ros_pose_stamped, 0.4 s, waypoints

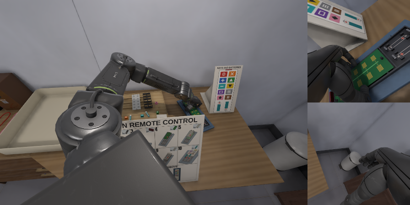R 505 -161 380, 0 0 -100, 100 0 0, 81, tips 13 -10 103, 18 89 104, 3 89 105, -11 90 102, -24 88 86. L 551 274 19, -1 -4 -100, -96 27 0, 29, tips 13 -11 91, 13 -67 92, 5 -38 53, -9 -36 47, -18 -36 43. Base. Head 53 49. Camera 101 62 600, 39 52 -76, 80 -61 0
right_pose: {position: {x: 0.5052, y: -0.1606, z: 0.3796}, orientation: {x: -0.708, y: -0.707, z: 0.001, w: 0.000}}
right_gripper: {position: 0.0806}
right_thumb: {thumb_x: 0.0125, thumb_y: -0.0103, thumb_z: 0.1033}
right_index: {index_x: 0.0178, index_y: 0.0890, index_z: 0.1043}
right_middle: {middle_x: 0.0033, middle_y: 0.0895, middle_z: 0.1053}
right_ring: {ring_x: -0.0106, ring_y: 0.0899, ring_z: 0.1022}
right_little: {little_x: -0.0237, little_y: 0.0878, little_z: 0.0858}
left_pose: {position: {x: 0.5511, y: 0.2738, z: 0.0195}, orientation: {x: 0.605, y: -0.796, z: 0.011, w: 0.016}}
left_gripper: {position: 0.0291}
left_thumb: {thumb_x: 0.0130, thumb_y: -0.0108, thumb_z: 0.0915}
left_index: {index_x: 0.0131, index_y: -0.0674, index_z: 0.0919}
left_middle: {middle_x: 0.0052, middle_y: -0.0376, middle_z: 0.0531}
left_ring: {ring_x: -0.0087, ring_y: -0.0355, ring_z: 0.0473}
left_little: {little_x: -0.0182, little_y: -0.0355, little_z: 0.0429}
base: {forward: 0.0000, left: 0.0000, turn_left: 0.000}
head: {pan: 0.920, tilt: 0.861}

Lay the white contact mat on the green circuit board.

right_pose: {position: {x: 0.5055, y: -0.1608, z: 0.3794}, orientation: {x: -0.708, y: -0.707, z: 0.001, w: 0.001}}
left_pose: {position: {x: 0.5511, y: 0.2738, z: 0.0216}, orientation: {x: 0.606, y: -0.796, z: 0.011, w: 0.016}}
left_gripper: {position: 0.0326}
left_thumb: {thumb_x: 0.0121, thumb_y: -0.0088, thumb_z: 0.0914}
left_index: {index_x: 0.0131, index_y: -0.0699, index_z: 0.0914}
left_middle: {middle_x: 0.0052, middle_y: -0.0375, middle_z: 0.0583}
left_ring: {ring_x: -0.0088, ring_y: -0.0345, ring_z: 0.0498}
left_little: {little_x: -0.0182, little_y: -0.0339, little_z: 0.0465}
base: {forward: 0.0000, left: 0.0003, turn_left: 0.000}
